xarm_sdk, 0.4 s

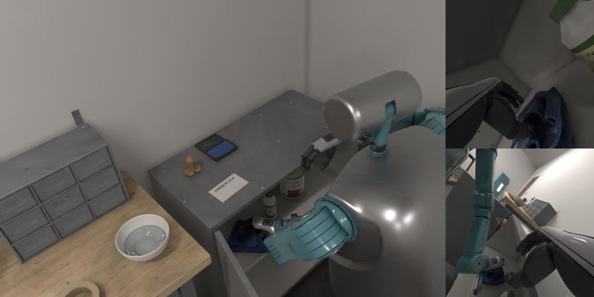R 441 -119 806, 13 35 -93, 32 87 38, 48, tips 15 15 124, 21 78 126, 4 79 125. L 581 98 507, 46 34 -82, -68 -46 -57, 46, tips 15 -16 124, 21 -77 125, 4 -77 125. Camera -230 709 1735, 66 -44 -61, -63 -77 -12
right.set_servo_cartesian([441.4, -118.9, 806.3, 157.9, -0.1, 160.1])
right.set_gripper_position(427)
right.move_thumb(15.1, 15.1, 124.2)
right.move_index(20.9, 78.1, 125.6)
right.move_middle(4.2, 78.6, 125.3)
left.set_servo_cartesian([581.2, 97.8, 506.7, -145.0, 1.4, -55.2])
left.set_gripper_position(406)
left.move_thumb(15.1, -16.5, 124.3)
left.move_index(21.3, -77.2, 125.4)
left.move_middle(4.1, -77.4, 125.3)

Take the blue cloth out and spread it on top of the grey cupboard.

right.set_servo_cartesian([441.2, -118.8, 806.2, 157.9, -0.1, 160.1])
right.set_gripper_position(431)
right.move_thumb(15.0, 14.3, 124.9)
right.move_index(20.9, 78.1, 125.7)
right.move_middle(4.2, 78.5, 125.3)
left.set_servo_cartesian([578.8, 97.0, 506.0, -145.0, 1.4, -55.2])
left.set_gripper_position(315)
left.move_thumb(14.6, -21.5, 124.3)
left.move_index(21.3, -72.2, 125.4)
left.move_middle(4.1, -72.4, 125.3)
